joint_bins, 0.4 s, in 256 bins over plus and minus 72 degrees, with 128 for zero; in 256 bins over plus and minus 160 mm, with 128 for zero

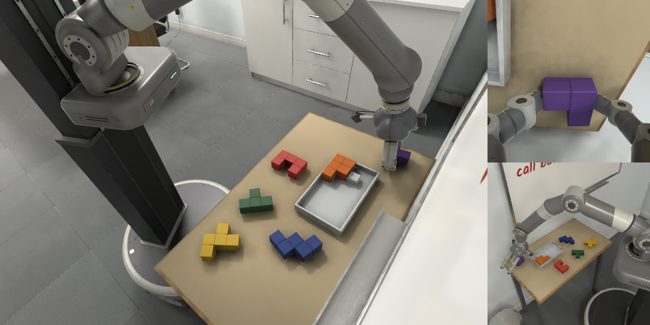R joints -8 62 1 74 -9 35 -77, 780 109 36, 23 4 -97, 23 97 10, 53, tips 0 -39 175, 30 115 165, 0 37 177, -30 116 164. Torso joints 780. Base. Camera 595 -503 646, -28 62 -74, 95 28 -12

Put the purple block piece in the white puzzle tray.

128 121 128 130 126 134 127 63 128 128 128 128 122 131 128 128 128 128 120 133 128 128 128 128
